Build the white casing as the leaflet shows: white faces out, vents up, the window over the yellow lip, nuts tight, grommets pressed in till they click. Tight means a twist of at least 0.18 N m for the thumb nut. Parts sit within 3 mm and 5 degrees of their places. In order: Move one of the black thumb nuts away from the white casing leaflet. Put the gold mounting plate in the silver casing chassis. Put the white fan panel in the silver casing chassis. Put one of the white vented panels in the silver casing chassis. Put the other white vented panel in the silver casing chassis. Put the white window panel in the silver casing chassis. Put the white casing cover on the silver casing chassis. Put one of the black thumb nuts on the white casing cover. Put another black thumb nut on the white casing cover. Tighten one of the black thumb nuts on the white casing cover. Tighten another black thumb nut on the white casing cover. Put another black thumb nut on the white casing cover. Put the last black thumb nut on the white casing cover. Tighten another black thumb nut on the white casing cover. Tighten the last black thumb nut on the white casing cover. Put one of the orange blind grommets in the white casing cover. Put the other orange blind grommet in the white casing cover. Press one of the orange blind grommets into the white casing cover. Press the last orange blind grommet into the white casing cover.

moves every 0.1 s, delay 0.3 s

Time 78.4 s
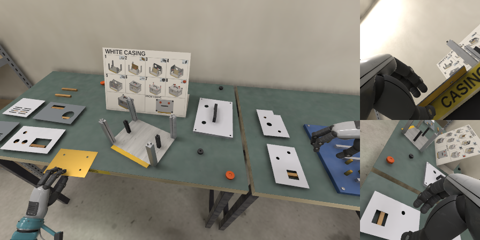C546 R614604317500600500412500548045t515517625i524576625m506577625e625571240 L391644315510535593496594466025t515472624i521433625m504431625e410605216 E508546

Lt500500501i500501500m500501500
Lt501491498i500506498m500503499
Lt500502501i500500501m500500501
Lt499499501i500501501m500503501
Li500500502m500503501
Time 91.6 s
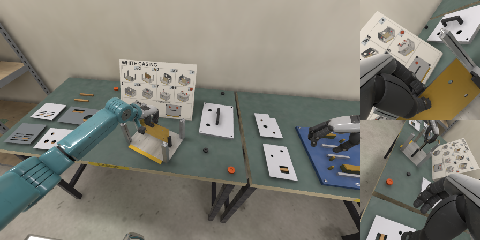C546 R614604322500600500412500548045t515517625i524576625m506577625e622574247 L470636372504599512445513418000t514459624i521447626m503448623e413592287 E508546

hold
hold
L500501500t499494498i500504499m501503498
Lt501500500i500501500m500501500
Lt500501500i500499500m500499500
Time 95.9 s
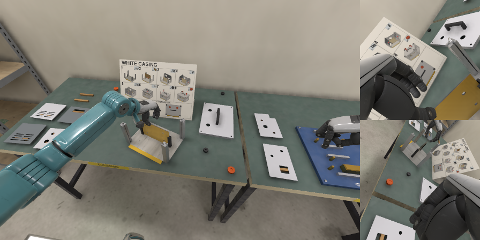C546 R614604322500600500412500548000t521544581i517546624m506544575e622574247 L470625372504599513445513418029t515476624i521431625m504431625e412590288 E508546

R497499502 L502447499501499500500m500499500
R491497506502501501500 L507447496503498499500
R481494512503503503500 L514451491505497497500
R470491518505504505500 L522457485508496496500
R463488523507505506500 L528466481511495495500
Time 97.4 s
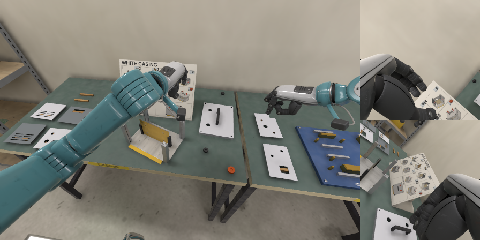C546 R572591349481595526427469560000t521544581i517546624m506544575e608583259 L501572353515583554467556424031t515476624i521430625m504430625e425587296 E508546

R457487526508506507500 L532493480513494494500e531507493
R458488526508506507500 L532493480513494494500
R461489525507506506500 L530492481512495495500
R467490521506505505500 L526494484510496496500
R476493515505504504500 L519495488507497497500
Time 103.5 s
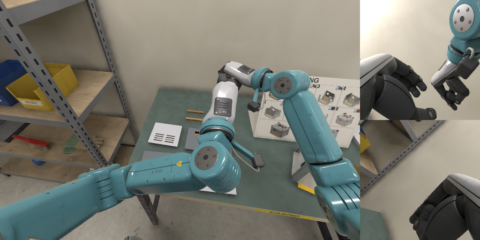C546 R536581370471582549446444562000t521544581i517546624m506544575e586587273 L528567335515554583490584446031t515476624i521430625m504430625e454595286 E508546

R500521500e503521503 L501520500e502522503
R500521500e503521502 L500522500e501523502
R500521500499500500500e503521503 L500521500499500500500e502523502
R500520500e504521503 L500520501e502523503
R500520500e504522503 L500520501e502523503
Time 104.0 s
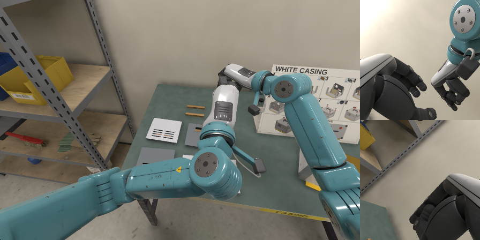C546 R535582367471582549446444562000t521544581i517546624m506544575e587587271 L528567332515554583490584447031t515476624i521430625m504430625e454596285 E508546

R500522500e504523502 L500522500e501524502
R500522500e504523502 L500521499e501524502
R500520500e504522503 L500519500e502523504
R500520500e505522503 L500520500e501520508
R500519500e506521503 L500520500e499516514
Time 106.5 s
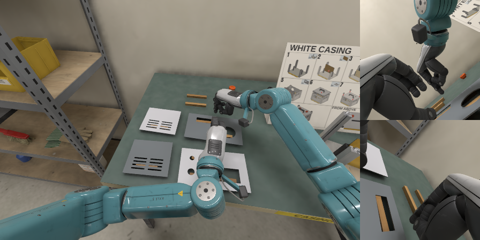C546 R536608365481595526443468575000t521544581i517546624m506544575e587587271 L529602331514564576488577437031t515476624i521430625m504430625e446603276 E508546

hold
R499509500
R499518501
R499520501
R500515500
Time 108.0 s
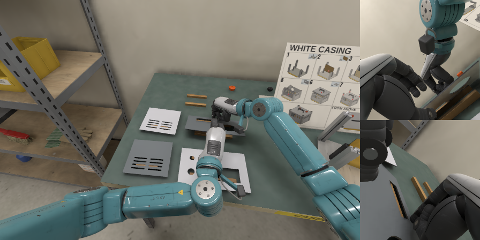C546 R536617365481595525443469576000t521544581i517548625m506544575e584589270 L529605333514564575488577437031t515476624i521430625m504430625e446603276 E508546

L501505511t501494499i500503499m500502499e502496506
L501503507t500497500i500503500m500502500
Lt500497500m500502500
Lt500502501i500500501
Lt500499500i500501500
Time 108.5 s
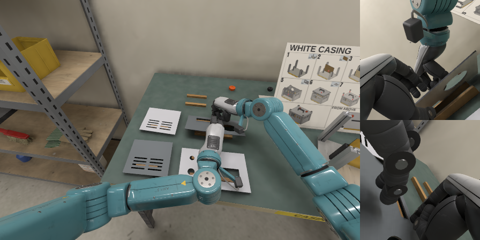C546 R536617365481595525443469576000t521544581i517548625m506544575e584589270 L530609340514564575488577437026t515473624i521432625m504432625e447602278 E508546

Lt500500501i500502500m500502500
Lt500496500i500506500m500505500
Lt500496500
Lt500495500i500505500m500505500
Lt500496500i500506500m500505500
Ri500501500 Lt500496500i500506500m500505500
Lt500496500i500506500m500505500
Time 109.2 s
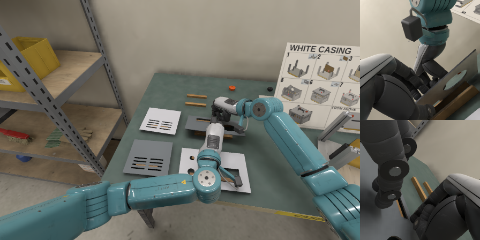C546 R536617365481595524443469576000t521544581i517548625m506544575e584589270 L530609341514564575488577437017t515470624i521438626m504437625e447602279 E508546

Lt500496500i500506500m500505500
Ri499503501 Lt500496500i500506499m500505500
Lt500495500i500501499m500505500
Lt500499500i500503499m500501500
Ri500501500 Lt500494497i499506498m500501498
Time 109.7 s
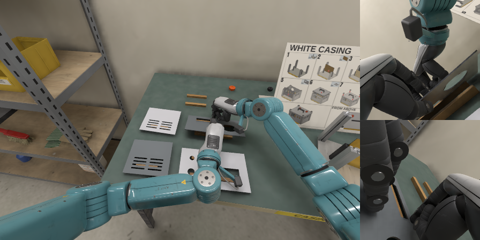C546 R536617365481595525443469576000t521544581i517547624m506544575e584589270 L530609341514564575488577437004t516464624i521445626m504445625e447602279 E508546

Lt501488496i499510497m501503498
Ri500499499 Lt501485494i499511496m501504497
Ri500501500 Lt501486495
R501499499i500502500 L500500500m500504498
R505490494 L500499500
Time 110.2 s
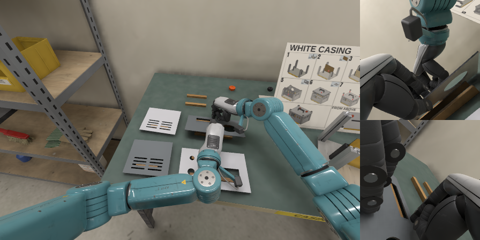C546 R536617365481595525443469576000t521544581i517548625m506544575e584589270 L530609341514564575488577437000t515462624i521448626m504447625e447602279 E508546

R509478488i499503501 L500498500m500503499
R514466482i499502501 L501495500
R517460478 L501493501499499500500
R521461473i500499500 L501488504497500500500
R524464469 L501484506495500501500
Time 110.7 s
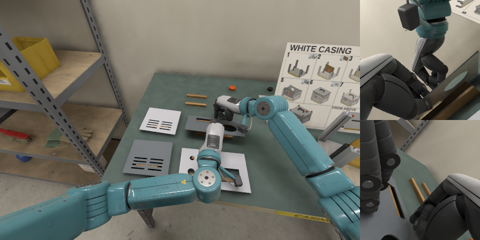C546 R538612363481595525443469576000t521544581i517547624m506544575e587589269 L530609341514564575488577437000t516462624i521448626m504448624e447601279 E508546

R526467466 L502480508494500501500
R527468465 L502476509494500502500
R527469465 L502468511492500502500e510485516
R527471466 L502459512489500502500e515480520
R529478467500502500500 L502452512487500502500e519474523
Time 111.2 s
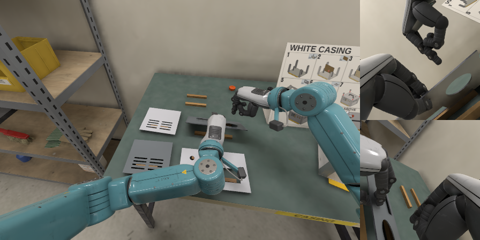C546 R549593348481595525443469576000t521544581i517547624m506544575e602586261 L531602343514569571487572432000t516461624i521449626m504448624e449600281 E508546

R531488470500505501500 L502451510487500502500e517465529
R533505477500511501500 L502461507491500502500e510464528
R535521484501516501500 L501476504495500501500e503472521
R534532490502518501500 L500489502497500501500e500485511
R532536493502518502500e497515461 L500496501
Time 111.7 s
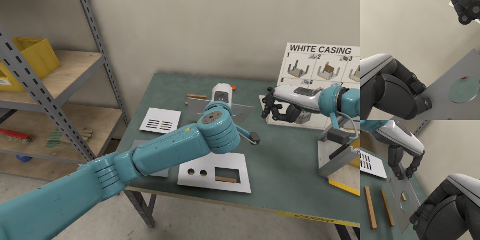C546 R564581331482595526446468578000t521544581i517547624m506544575e616581247 L532582348511582556485557419000t515460624i521449626m504447625e457588292 E508546

R531537495501518502500 L500499500500500500500
R530537496501518501500
R528536496502518500500 L500500500
R526533496502517500500
R521526497501513501500
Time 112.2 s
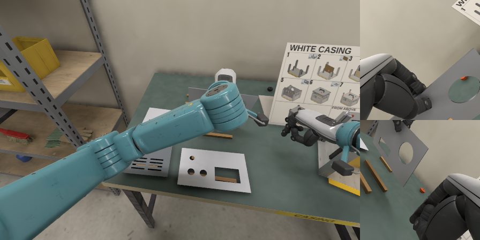C546 R582596325488594533473465590000t521544581i517547624m506544575e618586225 L532575349510585552484552416000t515460624i521449626m504447625e458580298 E508546

R514518498501509501500
R507509499
Lt502488496m500505498
hold
hold
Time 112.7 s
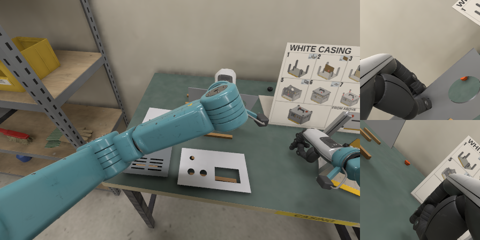C546 R594611324496593538497462593000t521544581i517547624m506544575e611594214 L532575349510585552484553416000t515460624i521449626m504447625e458580298 E508546

R499498500 L500498500
R499495500e499496501 L500495500e503500495
R500491500e500491501 L500490500e505499490
R500486500e500485500 L500486499e505494488
R500482500e501481500 L499482499501500500500e505489488
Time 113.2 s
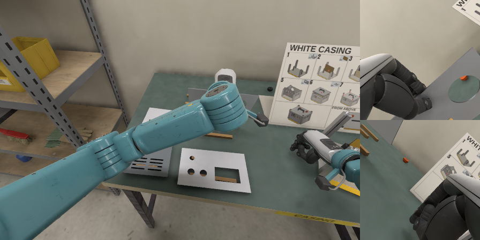C546 R594612324496592538498462592000t521544581i517547624m506544575e610595214 L532575349510585552484553416000t515460624i521449626m504448625e458580298 E508546

R500478500e501478500 L500477499e505485488
R500475499e502476500 L500474500e506482489
R500474500e502476500 L500474500e506480490
R500476500e501477501 L500476500e505480491
R500478500e500478500 L500478500e504481492
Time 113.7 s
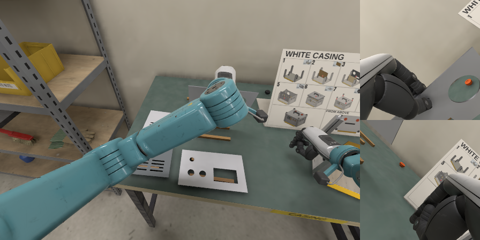C546 R595611326496592538498462592000t521544581i517547624m506544575e611594217 L533574352510585552484553417000t515460624i521449626m504448625e461583295 E508546

R500479500e500479500 L500478499e503481492
R500480500e499479499 L500480499e502481493
R500480500e500478499 L500480500e502480493
R500478500e500478499 L500478500e503479493
R500478500e499478499 L500478500e503480493
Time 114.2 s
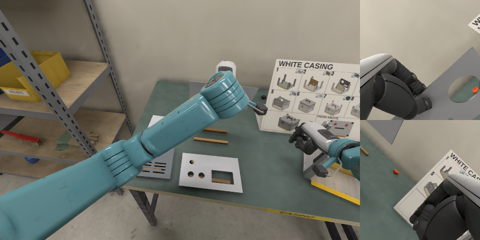C546 R595610330496592538498462592000t521544581i517547624m506544575e612593221 L533573356510585552484553417000t516460624i521449626m504448625e464584294 E508546

R500479500e500478500 L500479500e503480493
R500480500e500478500 L500480500e502480494
R500480500e499479499 L500480500e502480494
R500479500e499478500 L500479500e503479494
R500478500e500477500 L500477500e503479494
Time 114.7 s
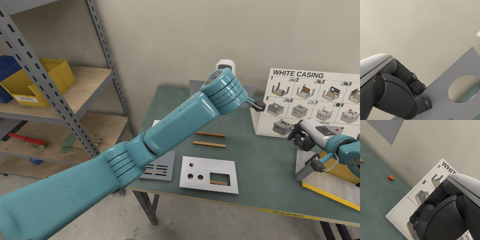C546 R596610333496592538498462592000t521544581i517547624m506544575e612593224 L534573359510585552484553417000t515460624i521449626m504448625e466585293 E508546

R500479500e500478499 L500479500e503479495
R500480500e500479500 L500479500e503480495
R500481500e500479500 L500480500e503481495
R500480500e500479500 L500480500e503481495
R500480500e500479500 L500481500e503481495
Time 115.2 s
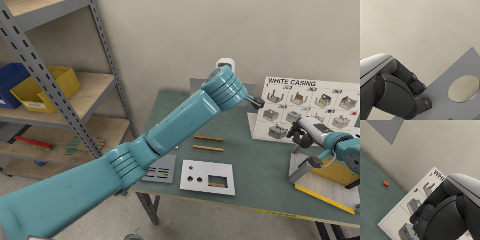C546 R596610336496592538498462592000t521544581i517547624m506544575e613593226 L534574361510585552484553417000t515460624i521449626m504448625e468585293 E508546

R500481500e499479500 L500480500e503481495
R500480500e499479499 L500480500e503480495
R500479500e500478500 L500479500e504480494
R500479500e501478500 L500479499t503488496m500505497e505480494
R501479500e501478500 L500479500e505481494
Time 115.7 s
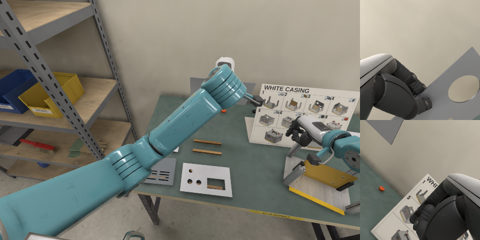C546 R596611338496592538498462592000t521544581i517547624m506544575e613593228 L534574363510585552484553417000t515460624i521449626m504448625e469586292 E508546

R500481500e500479499 L500481500e505481493
R500485500e499480499 L500485500e504483492
R500490499e499485499 L500490500e504488492
R500495499e500492499 L500494500e504495494
R500499500e500498500 Le504499496
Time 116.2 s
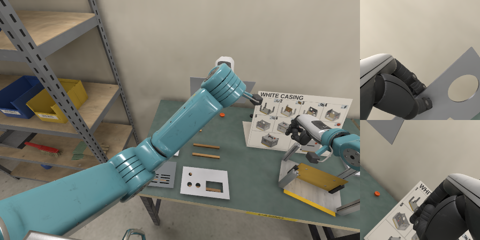C546 R597611339496592538498462592000t521544581i517547624m506544575e613592229 L534574365510585552484553417000t516461624i521449626m504448625e472587290 E508546

Re501500501 L500499500
hold
hold
hold
Le498497503
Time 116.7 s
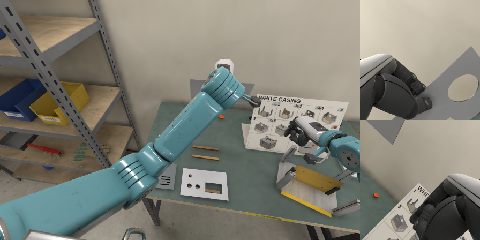C546 R597613339496592538498462592000t521544581i517547624m506544575e613592229 L535576365510585552484553417000t516461624i521449626m504448625e473588287 E508546

L500499500e494495508
Le494496508
L499500500499500500500
hold
hold
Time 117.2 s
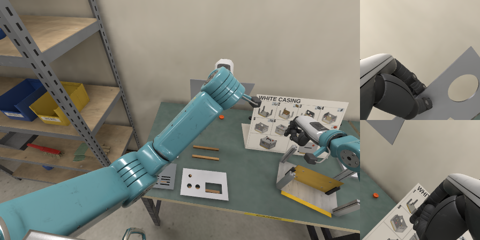C546 R597613339496592538498462592000t521544581i517547624m506544575e613592229 L535576365510585552484553417000t516461624i521449626m504448625e472588289 E508546

hold
hold
B500499499
B503496495
B508491487
B514484478
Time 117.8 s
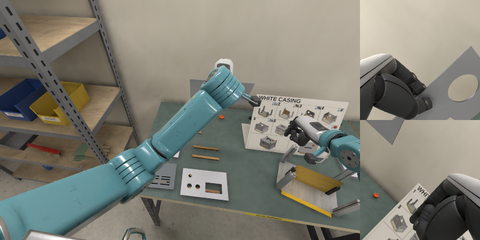C546 R597613339496592538498462592000t521544581i517547624m506544575e613592229 L534576365510585552484553416000t516461624i521449626m504448625e471587290 E508546

B519477470
B524471462
B529466454
B532461448
Lt501488496 B535456442
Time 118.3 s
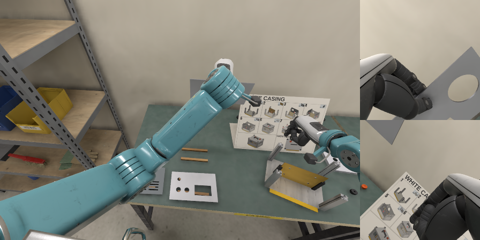C546 R597612339496592538498462592000t521544581i517547624m506544575e612592230 L534576365510585552484553416000t516461624i521449626m504448625e469587288 E508546

B538452437
B540449433
B541447430
B542446428
B543445427
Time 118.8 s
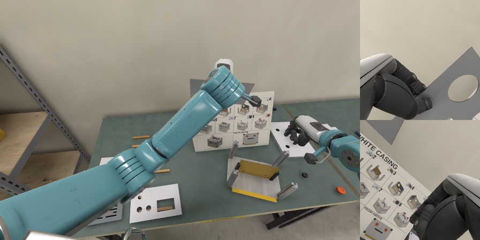C546 R597612339496592538498462592000t521544581i517547624m506544575e610592230 L534576365510585552484553416000t516461624i521449626m504448625e467587287 E508546

B543445428
B542446429
B541448431
B539450435
B537454439
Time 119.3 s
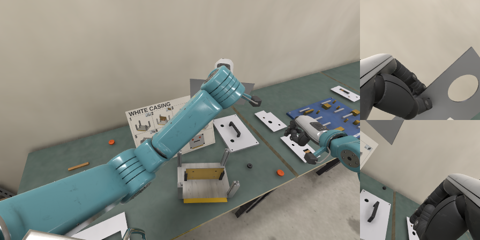C546 R597613339496592538498462592000t521544581i517547624m506544575e610592230 L534576365510585552484552416000t516461624i521449626m504448625e467587286 E508546

B534458444
B530463450
B526468458
B521474465
B517481473
